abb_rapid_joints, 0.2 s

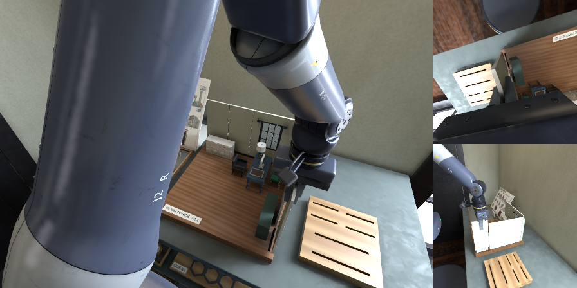R joints 29 35 97 0 49 153, 421 -200 237, -1 0 -100, 3 100 0, 5. Torso joints 595. Base. Camera 62 -156 660, 71 28 -65, 37 -93 1
MoveAbsJ [28.9,34.8,96.9,-0.3,48.8,152.9], vmax, fine, tool0;
g_MoveTo 5.3;
Set_torso [595.4];
Set_base [0.0,0.0,0.0];

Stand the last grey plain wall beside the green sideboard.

MoveAbsJ [27.8,35.5,97.5,0.0,47.7,154.0], vmax, fine, tool0;
g_MoveTo 0.3;
Set_base [0.0,0.1,0.0];
